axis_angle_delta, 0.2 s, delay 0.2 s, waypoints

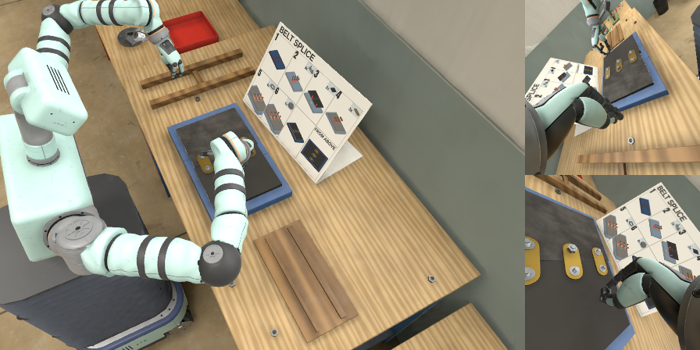R 544 -92 945, 0 0 -100, 80 61 0, 5, tips 13 27 105, 13 52 106, 5 37 55. L 471 270 1005, -1 1 -100, -42 91 1, 0, tips 11 -41 102, 17 -35 103, 3 -39 104. Base. Camera 290 -717 1887, 25 50 -83, 90 -44 0

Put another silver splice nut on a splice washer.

right position: 2.6 7.6 0.0; rotation: 0.24 -0.77 -0.59 0.3; gripper: 0.0; thumb: 0.1 0.8 -0.3; index: 0.1 -0.8 -0.3; middle: 0.0 0.0 0.0
left rotation: -0.37 0.10 0.92 0.5; thumb: 0.3 -0.6 -0.2; index: 0.0 0.2 -0.1; middle: 0.1 0.3 -0.2
base: 0.0 0.0 0.0
